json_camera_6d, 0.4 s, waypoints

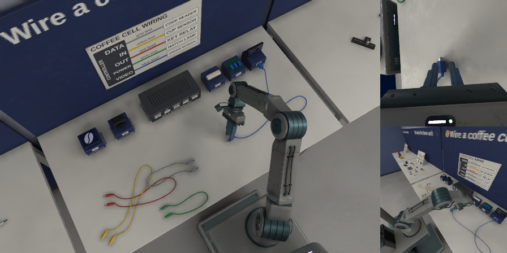R 184 36 1499, -11 87 48, -45 -48 75, 23. Base. Camera 1441, -1 -36 -93
{"arm": {"position": [0.184, 0.036, 1.499], "rotation": [-0.885, 0.137, -0.446, -0.453, -0.478, 0.752], "gripper": 0.023}, "base": [0.000, 0.000, 0.000]}

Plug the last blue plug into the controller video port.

{"arm": {"position": [0.186, 0.040, 1.504], "rotation": [-0.885, 0.137, -0.445, -0.453, -0.479, 0.752], "gripper": 0.023}, "base": [0.000, 0.000, 0.000]}
